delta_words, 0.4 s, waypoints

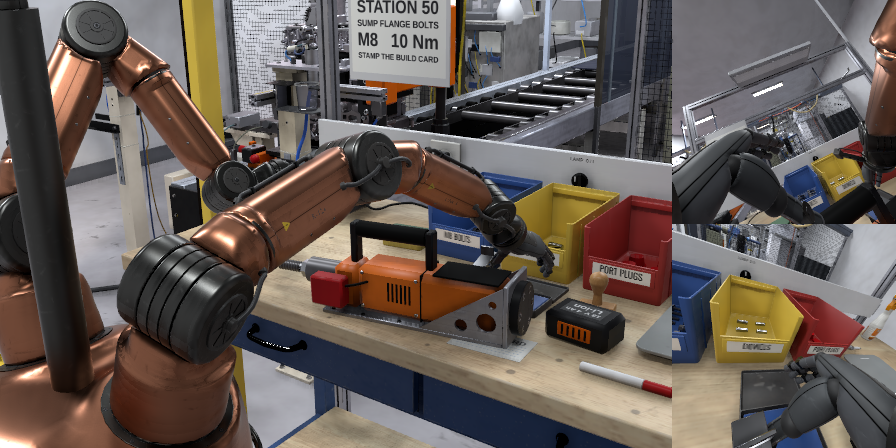R 308 557 1347, -12 86 49, 98 2 21, 81, tips 12 -11 103, 17 89 104, 3 90 105, -11 90 102. L 15 367 1272, 80 57 21, -35 71 -61, 81, tips 12 10 103, 17 -89 104, 4 -89 106, -11 -90 102. Camera 619, -1 33 95, 100 4 0

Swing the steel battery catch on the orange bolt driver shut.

R left 5 up 45 near 2 tipaway 0t500500500m500500500r500500500 L right 0t500500500i500500500m500500500r500501499
